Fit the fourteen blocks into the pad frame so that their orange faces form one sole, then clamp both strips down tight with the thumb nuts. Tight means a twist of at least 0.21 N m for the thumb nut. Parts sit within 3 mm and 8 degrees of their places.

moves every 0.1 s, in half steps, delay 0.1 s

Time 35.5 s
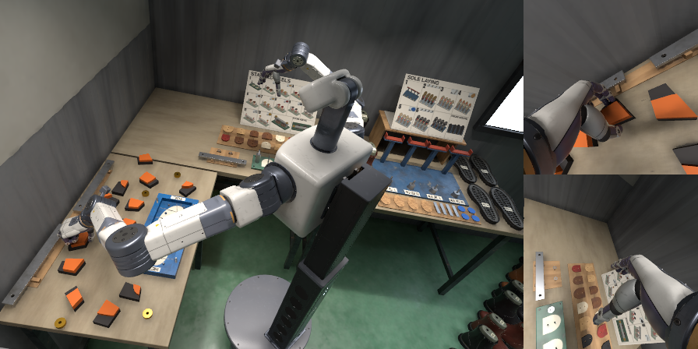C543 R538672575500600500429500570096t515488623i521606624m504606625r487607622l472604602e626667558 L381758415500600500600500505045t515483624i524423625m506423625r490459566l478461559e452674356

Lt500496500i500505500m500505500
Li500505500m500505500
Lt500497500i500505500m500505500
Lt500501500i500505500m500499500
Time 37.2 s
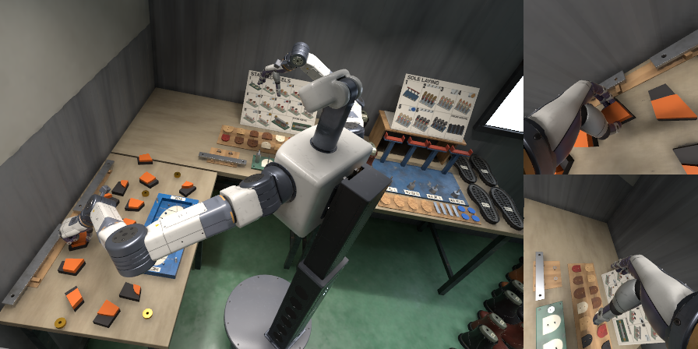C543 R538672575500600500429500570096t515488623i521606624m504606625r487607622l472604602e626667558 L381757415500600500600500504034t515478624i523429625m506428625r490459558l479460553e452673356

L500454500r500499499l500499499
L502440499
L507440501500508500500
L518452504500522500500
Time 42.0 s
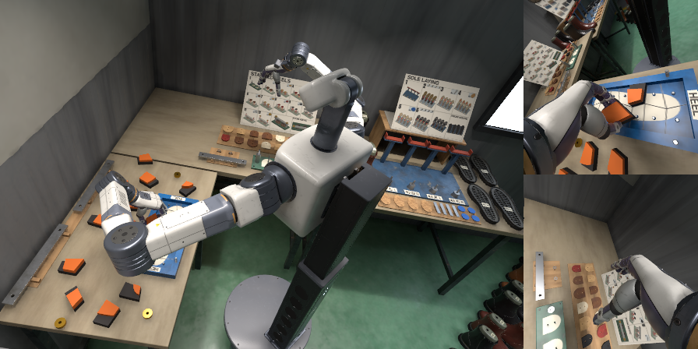C543 R538672575500600500429500570096t515488623i521606624m504606625r487607622l472604602e627666558 L443741431500600500407500462034t515478624i523429625m506428625r490457556l478459551e451670356

L530500507499540498500
L530500507499540498500e487504527
L530500507500538500500
L529500508500538500500
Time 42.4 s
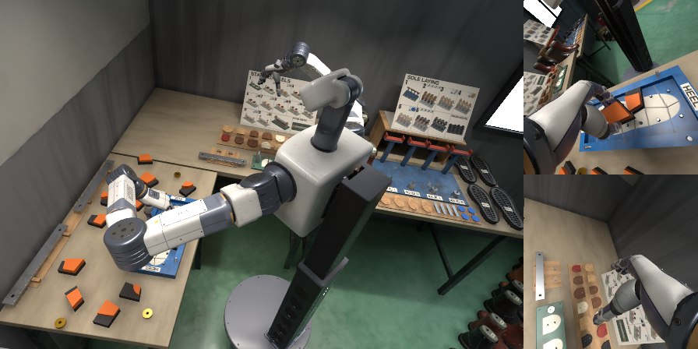C543 R538672575500600500429500570096t515488623i521606624m504606625r487607622l472604602e627667558 L448741432501600500401501486034t515478624i524429625m506428625r490457556l478459551e450671360

L530502507498538501500
L529502508500538500500
L526504507500534500500
L522506507500528500500
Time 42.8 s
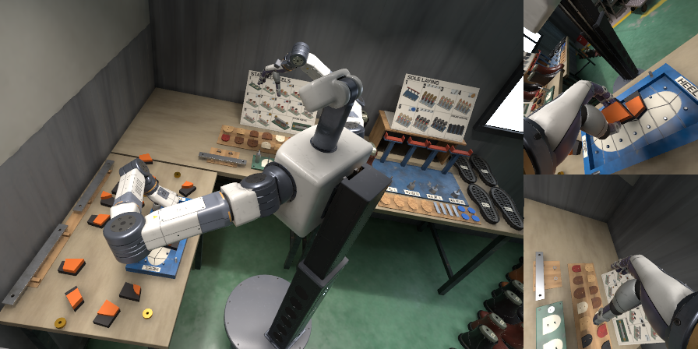C543 R538672575500600500429500570096t515488623i521606624m504606625r487607622l472604602e627667558 L455741434500600500401500517034t515478624i524429625m506428625r490457556l478459551e447674366

L515512503498522501500
L510518502499516498500
L504520500
L502516499500502500500
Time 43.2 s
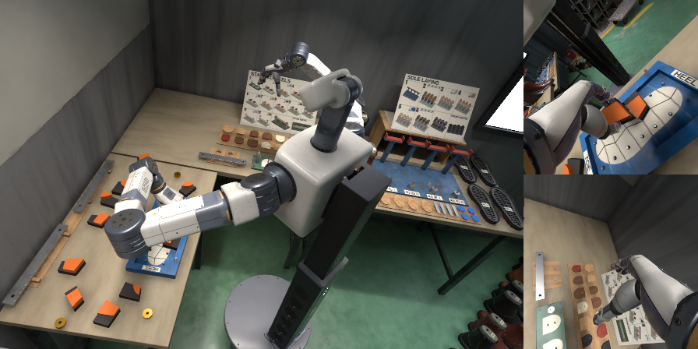C543 R538672575500600500429500570096t515488623i521606624m504606625r487607622l472604602e627667558 L458744434500600500405500531034t515478624i524429625m506428625r490457556l478459551e447676369

L502508499
hold
L500500500
hold
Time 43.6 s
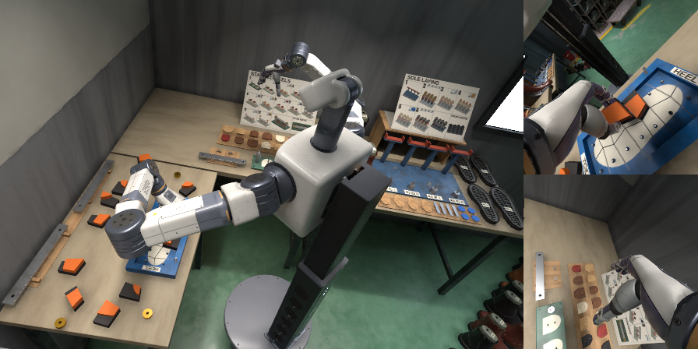C543 R538672575500600500429500570096t515488623i521606624m504606625r487607622l472604602e627667558 L458746434500600500405500531034t515478624i524429625m506428625r490457556l478459551e447676369

hold
L500500500502498499500
L502500499504498496500
L502504499506498495500
L500508500
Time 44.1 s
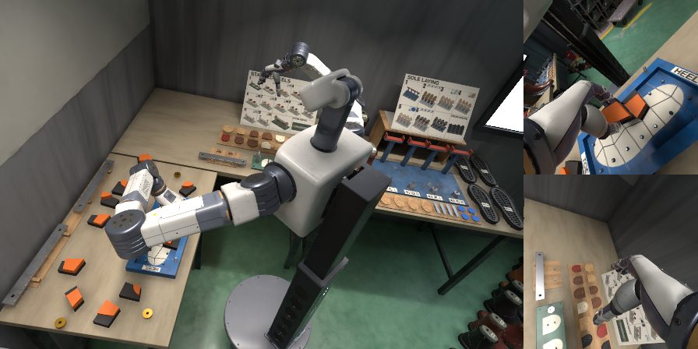C543 R538672575500600500429500570096t515488623i521606624m504606625r487607622l472604602e627667558 L458746434502600502405501530034t515478624i524429625m506428625r490457556l478459551e447676368

L500510500
L501510502
L503510501
L502512499
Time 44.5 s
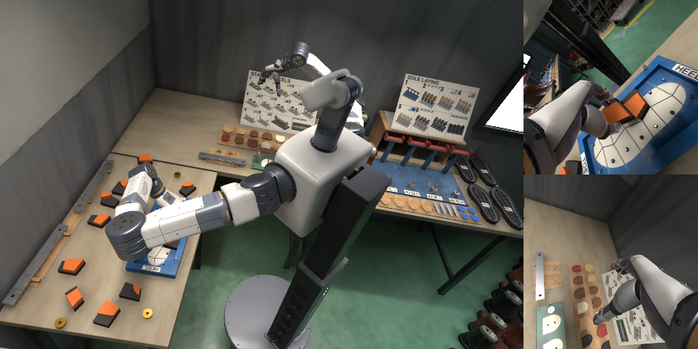C543 R538672575500600500429500570096t515488623i521606624m504606625r487607622l472604602e627667558 L458748434503600503405502530034t515478624i524429625m506428625r490457556l478459551e447677369

L500512500
L500512500
L500510500
L500510500
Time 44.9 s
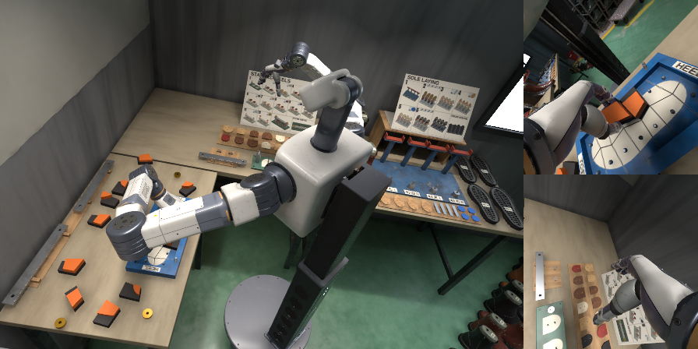C543 R538672575500600500429500570096t515488623i521606624m504606625r487607622l472604602e627667558 L459750434503600503405502530034t515478624i524429625m506428625r490457556l478459551e447678369

L500510500
L500510500
L499510498
L500498500
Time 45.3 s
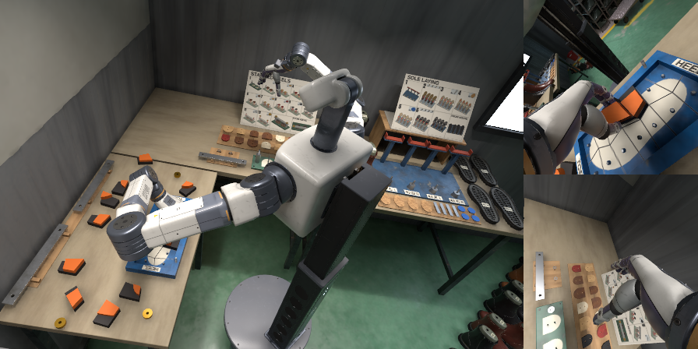C543 R538672575500600500429500570096t515488623i521606624m504606625r487607622l472604602e627667558 L458752435503600503405502530034t515479624i524430625m506429625r490457556l478459551e447679370

hold
hold
hold
hold
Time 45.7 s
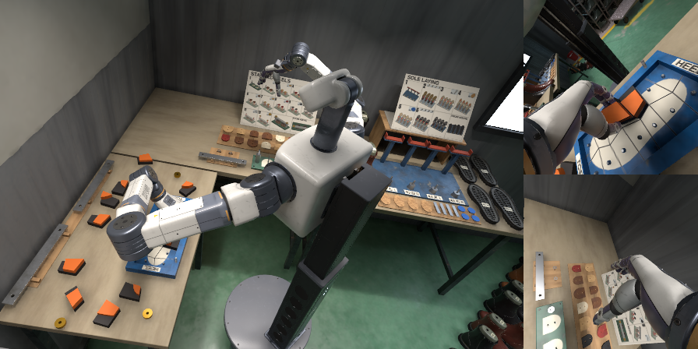C543 R538672575500600500429500570096t515488623i521606624m504606625r487607622l472604602e627667558 L458752435503600503405502530034t514479624i524429625m506429625r490457556l478459551e447679369

hold
L499500498
L498498496
L498496496501498502500
hold
L499500498
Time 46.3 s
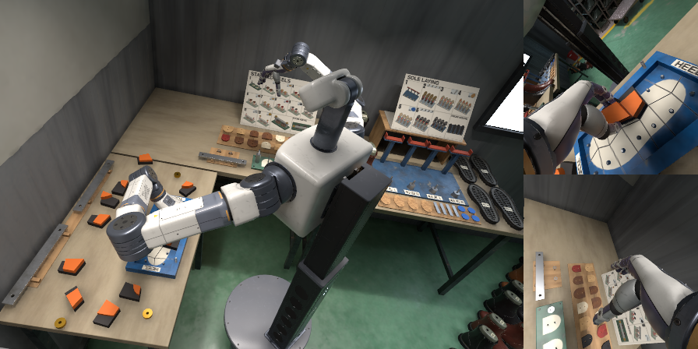C543 R538672575500600500429500570096t515488623i521606624m504606625r487607622l472604602e627667558 L458751434502600503404501529034t514479624i524429625m506429625r490457556l478459551e447678368

L499504498
L500506500
L500508500
L500510500
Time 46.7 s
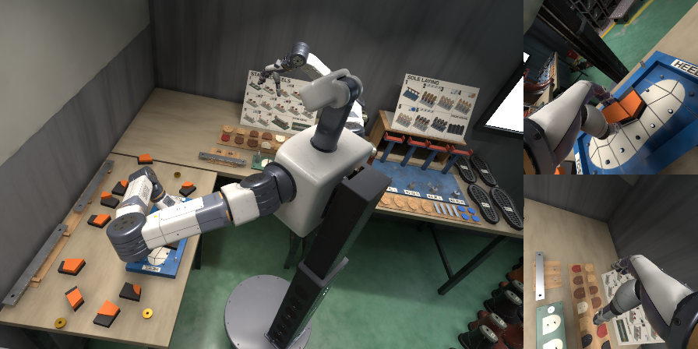C543 R538672575500600500429500570096t515488623i521606624m504606625r487607622l472604602e627667558 L458752434502600503404501529034t514479624i524429625m506429625r490457556l478459551e448678369

L500510500
L500510500
L500510500
L500510500
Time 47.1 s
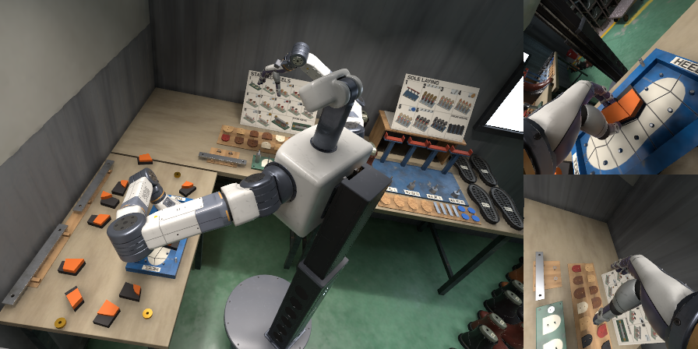C543 R538672575500600500429500570096t515488623i521606624m504606625r487607622l472604602e627667558 L458754434502600503404501529034t514479624i524429625m506429625r490457556l478459551e448679369

L500510500
L500508500
hold
Lt503482496i499507499
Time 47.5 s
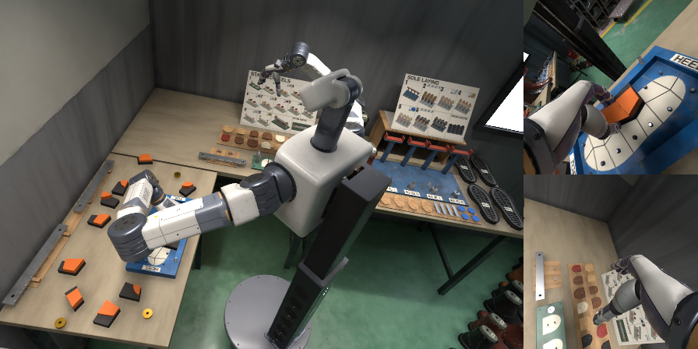C543 R538672575500600500429500570096t515488623i521606624m504606625r487607622l472604602e627667558 L458756434502600503404501529034t514478624i524429625m506429625r490457556l478459551e448680370

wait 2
Lt502488498i499505499m500505498
L500502500t500497500i500501500m500501500
Lt500502500i500499500m500499500
Lt500503500i500496500m500497500
Lt500506500i500493500m500493500r500500501l500500501
Lt501507500i500493500m500493500r500502504l500500503
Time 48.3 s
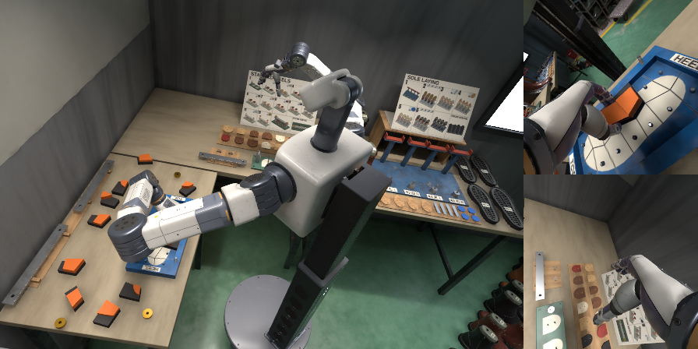C543 R538672575500600500429500570096t515488623i521606624m504606625r487607622l472604602e627667558 L458756434502600503404501529043t514482624i524425625m506424625r490457556l478459551e448680370

Lt501505500r500501503l500501503
L500500500t501502500i500497500r500502506l501502505
Li500499500r500500504l501501503
Lr500500504l500500503
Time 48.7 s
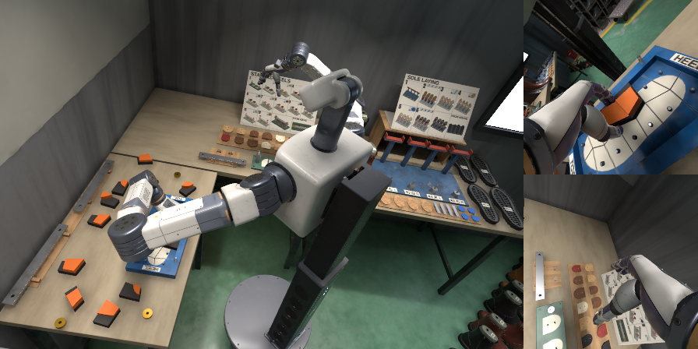C543 R538672575500600500429500570096t515488623i521606624m504606625r487607622l472604602e627667558 L458756434502600503404501529052t515487625i524420625m506420626r490459562l478460556e448680370

Lt500499500r500500502l500500502
Lr500500502
Ll501500501
Lr500500501l501500501
Lr500501501
Ll500501501
L500496500
L500488500
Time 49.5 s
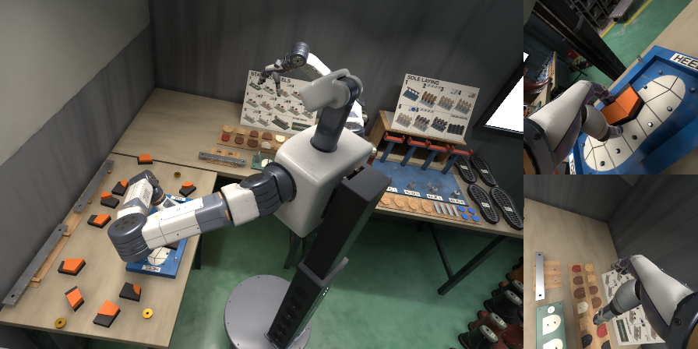C543 R538672575500600500429500570096t515488623i521606624m504606625r487607622l472604602e627667558 L458756434502600503404501529052t515486625i524420625m506420626r490460566l479461560e448680370

L500476500
L501466502
L495464503500492500500
L485466501499482498500
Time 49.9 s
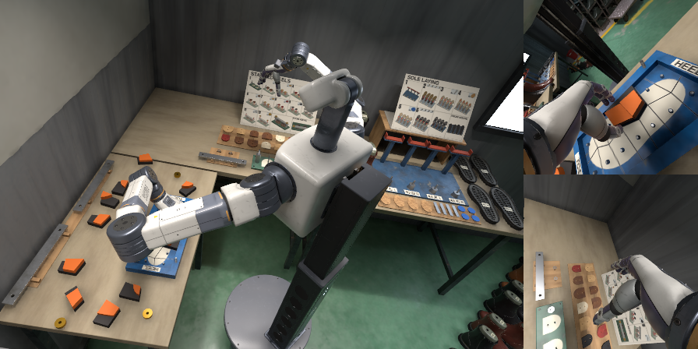C543 R538672575500600500429500570096t515488623i521606624m504606625r487607622l472604602e627667558 L458750434502600503404501527052t515486625i524420625m506420626r490460566l479461560e448678368

L478474500499472498500
L473484500499466498500
L471490501500462500500
L472494503500460500500
